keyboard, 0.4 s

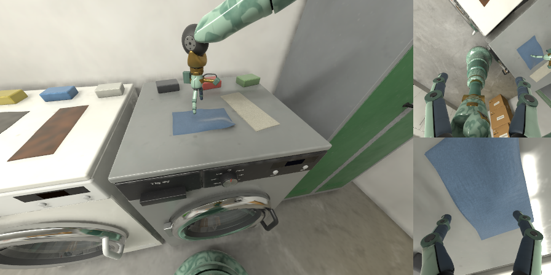R -27 231 409, 0 100 0, -21 0 -98, 80, tips 0 -46 96, 0 45 97. L -248 -124 130, 0 100 0, 57 0 82, 83, tips 0 50 96, 0 -49 97. Head -55 43. Camera 284, 0 68 73, 100 0 0

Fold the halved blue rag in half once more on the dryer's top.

R> d2 r1 s30 e30 x1
